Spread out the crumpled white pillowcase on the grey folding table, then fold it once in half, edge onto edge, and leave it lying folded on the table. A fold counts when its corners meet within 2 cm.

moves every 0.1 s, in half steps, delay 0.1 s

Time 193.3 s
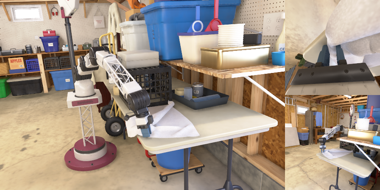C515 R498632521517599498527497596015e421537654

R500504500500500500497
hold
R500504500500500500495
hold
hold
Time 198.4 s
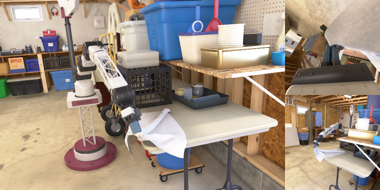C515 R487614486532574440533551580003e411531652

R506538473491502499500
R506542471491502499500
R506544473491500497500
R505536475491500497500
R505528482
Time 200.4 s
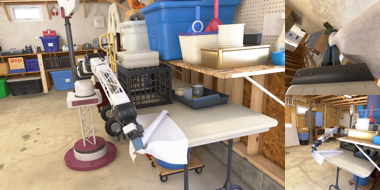C515 R489628477533567433535557574007e413548647

hold
hold
hold
hold
R500498500
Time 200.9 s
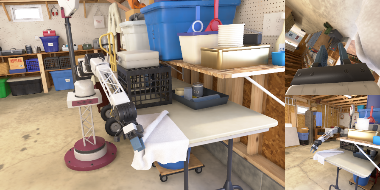C515 R489628477533567433535557574033e413548647

hold
hold
R498496501
R496476508
R492456515
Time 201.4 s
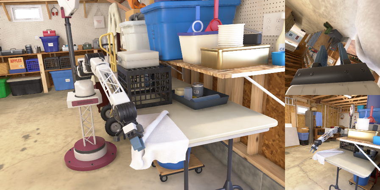C515 R489627477533567433535557574033e412545648

R491438526503498501500
R489440539505494503497
R490444549509486508500
R490460555514478512500
R491466559517474514500
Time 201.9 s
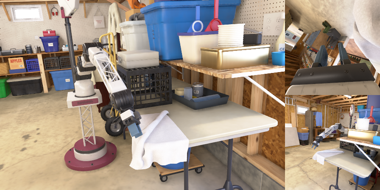C515 R487613485534570437529556578033e410528653

R492466561517472514500
R493466563517472514495
R493468563517472516492
R493474565517474516500
R496478566517474514497
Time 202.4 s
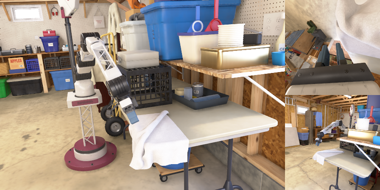C515 R484603504537583459499545590022e406509660

R498482568517472514500
R499488570517472514497
R501494575518472511500
R505498582519472509500
R509504587519472509500
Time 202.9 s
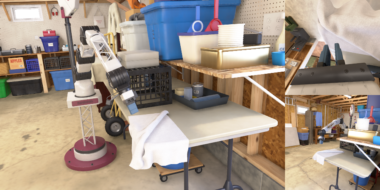C515 R484600521536591479475531592016e406500666

R511512589518472509494
R515518589517470507500
R516522591519470507500
R514524592519472509500
R514524590519472509500
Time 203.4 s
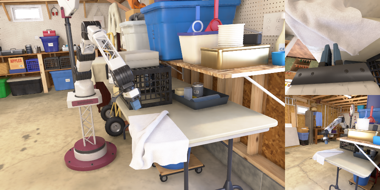C515 R487603547531595505448513584009e409491673

R516522591519470507500
R515522589517470507491
R514524590518472509500
R514522584517474507500
R513516567514478506500
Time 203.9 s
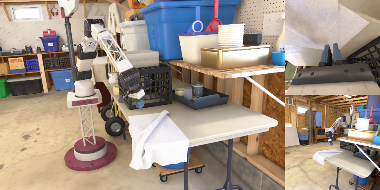C515 R491609572520594527427496569009e414488679

R508512546510484505500
R503508524
hold
R501502502502500499500
hold
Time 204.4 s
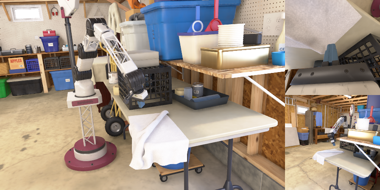C515 R492611580515593534422490561000e416488680

hold
R500500500
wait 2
R508522504
R515546508
R521564512
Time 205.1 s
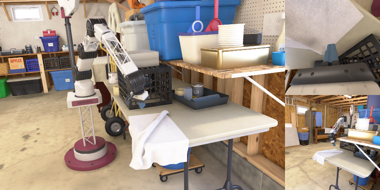C515 R494616581515593534421490561000e417490679

R523564512
R515556508
R506542505
R500532506
R496526514
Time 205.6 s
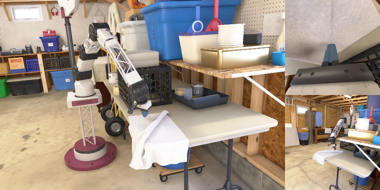C515 R497629583515593534421490561000e421497677

R487514531
R479504546
R476504556
R474504556
R474502556
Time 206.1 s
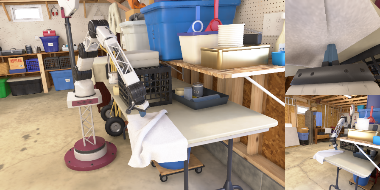C515 R492631595516593534422491561000e419489683

R476502556
R476504556
R475500554
R475490541
R476476522
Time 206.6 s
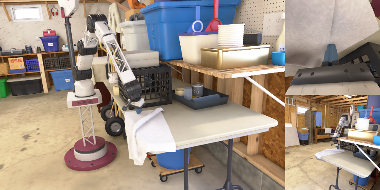C515 R485630609516593534422491561000e415479690

R472456498
R469442480500502500510
R461452475499512498508
R453466477499524496514
R445476479498530494500
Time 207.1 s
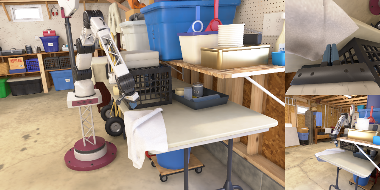C515 R476619605520593532427492568010e406471693

R441482479498532494512e454466502
R437484478498534494500
R437486480498534494508
R437486478498534494500
R437490480498534494508
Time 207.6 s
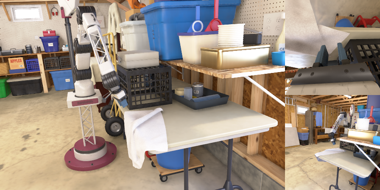C515 R459615599534592522452497588029e394464694

R443498480496532495500
R446506481498532494505
R455514483500532492500
R462518487501532489504
R469524489501532489500
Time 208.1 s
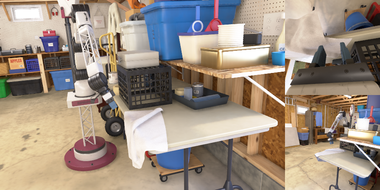C515 R446617595545589509480500598046e385461694

R472524486500532487504
R476530489500532487500
R476534491500532487505
R474536489500532487500
R476538489502532487504
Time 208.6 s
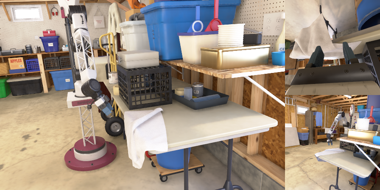C515 R438625592555583494511500599055e380463690

R478540490502532487500
R478540490500532487505
R476540489501532489500
R476538491501530489500
R481530491501524489500
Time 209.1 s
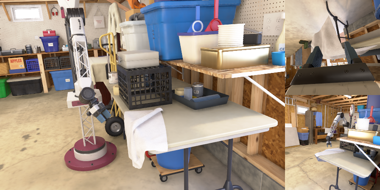C515 R432635589560577478539496592064e378469686

R486522494500518492500
R492512496
hold
hold
hold
R509484489501500504495
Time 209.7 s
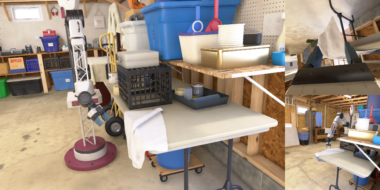C515 R430639588561574473546494589064e377471685

R519466475502498508482
R530446461504494511500
R538438453502492514469
R543434445503494516500
R547440441503494516477
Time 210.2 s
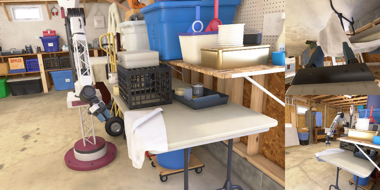C515 R436628580556579476543496590048e380467687

R554452437503492516500
R559464433504492513495
R563478432504492511500
R566488431501492510496
R568496430500492508500
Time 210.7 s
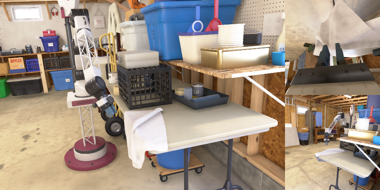C515 R453616561546587483536499593015e390474681

R568500429502492508495
R568500429502492508500
R568502430501492510497
R568502430501494510500
R568500430500494508495
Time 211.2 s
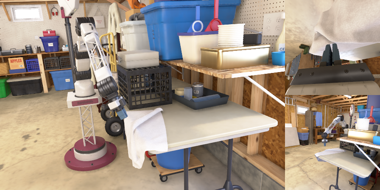C515 R471616542539591489529499596005e401491670

R569506432502492508500
R570512434502492508500
R569528441500496506500
R567542452
R554546466
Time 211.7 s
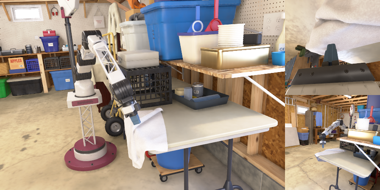C515 R488619526533594492524500597000e410512660

R537544478
R519540488499500498500
R508538498
R511524509
R520514523
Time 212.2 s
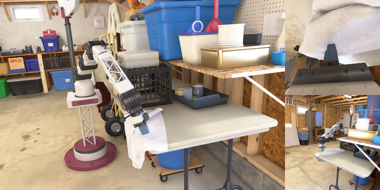C515 R497631520533594492524500597000e416528656

R529504531
R532504536
R535504537
R530498535
R506476527
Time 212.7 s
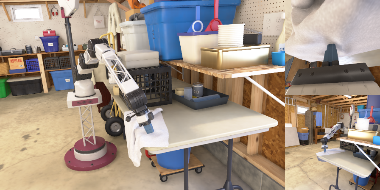C515 R504632529533594492524500597000e420522660

R483450520500500500510
R462438520499500498506
R448450529501500497510
R432462536500502494500
R421474543500504492510
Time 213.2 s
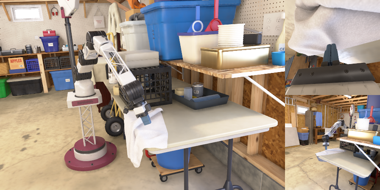C515 R497620536535593492525500597010e413504667

R416482547501504491500
R417484549501504491507
R414484548500504492500
R417486549500504492508
R417488549501504491500
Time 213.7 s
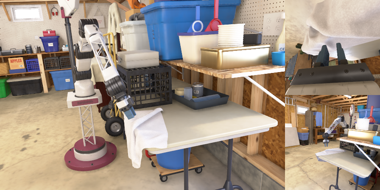C515 R474615549542590489528498596031e399484676

R417494551501504491508
R420508552499504490500e455448523
R424524553498506488506
R433544554498508488500
R440554550498510486506
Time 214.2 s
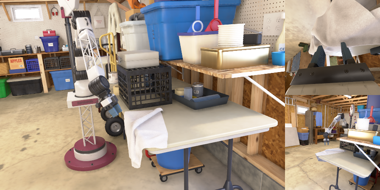C515 R453617563551585486533496594046e387472682

R450566549496510487500
R456572545496508487505
R457574545496508487500
R458576547496510487506
R458574547496510489500
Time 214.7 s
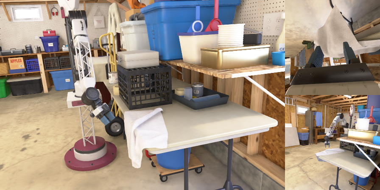C515 R440636576560577478540495591063e382475679

R459570542496508489503
R467558535497506490500
R477542526498506492500
R487520512
R495506504
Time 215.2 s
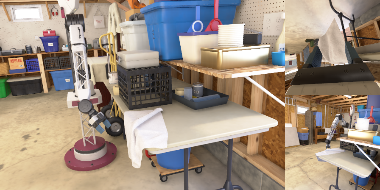C515 R431651586564571472546494588066e379480676

hold
hold
R509518501497504497500
R520542502492510494500
R529564506489516491500
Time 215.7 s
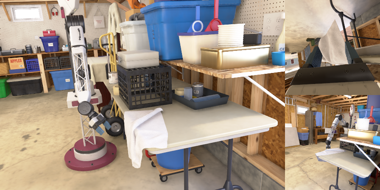C515 R433655586565569467549495587066e381483674

R535576506486520488500
R543580503483522486500
R547576502483524486500
R552566500484522488500
R553558496486518488500e557566482
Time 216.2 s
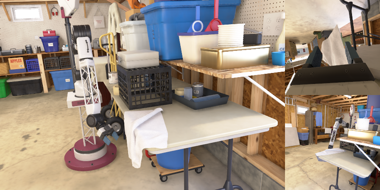C515 R443673587564557448563499577066e390499670

R550544493488516489500
R542536495491514490500
R542528493491512492500e530550516
R540528494493510492500e517560541
R538524494493508492500e507564556
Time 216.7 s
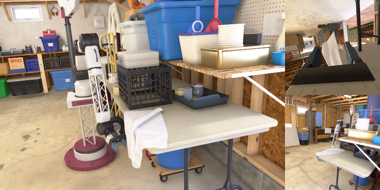C515 R457685584561545434573500568066e403517671

R523518499494506495500e501546544
Re500518521
hold
hold
hold
hold
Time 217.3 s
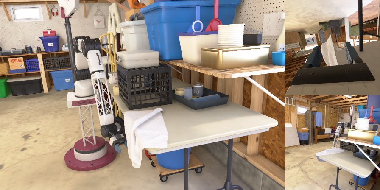C515 R459687584560542432575500566066e403523677

R510506486502500499497
R523512472501502497495
R527514464501502497500
R526512463501502497500
R527512464501502497497
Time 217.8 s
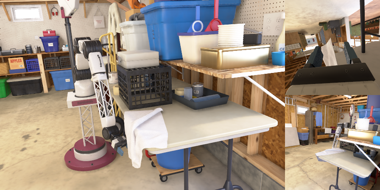C515 R465690577560542432576498565061e405528674

R524510469
R511508482502500499500
hold
R500500500
R500500500500500500481
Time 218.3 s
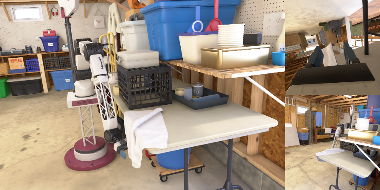C515 R468691573560542432576497565058e407531672

R500500500
hold
hold
R500498500500500500481
R500500500
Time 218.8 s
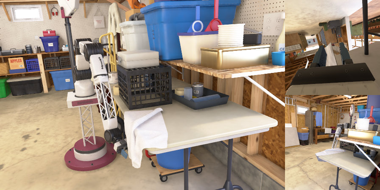C515 R468691573560542432576497565025e407531672

hold
hold
R500500500500500500480
hold
hold
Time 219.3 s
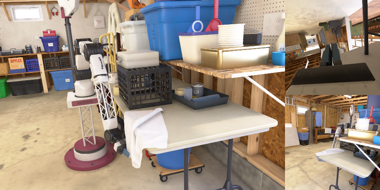C515 R468691573560542432576497565002e407531672

R500498500
hold
R500500500
hold
hold
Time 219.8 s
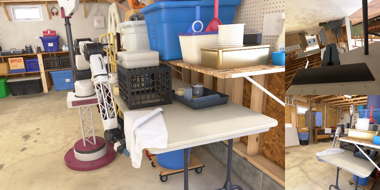C515 R468691573560542432576497565002e407531672

hold
hold
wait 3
R486486490504496501500
R469470480509492503500
R455454470514486506500
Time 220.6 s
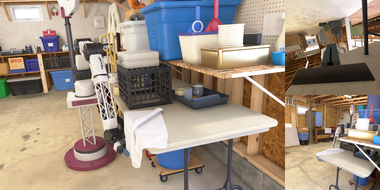C515 R465689572561544434575496566002e403528671

R446444467519482507500
R444434461519482509500
R448432460518482511500
R458426459514482517500
R468422458507482523500
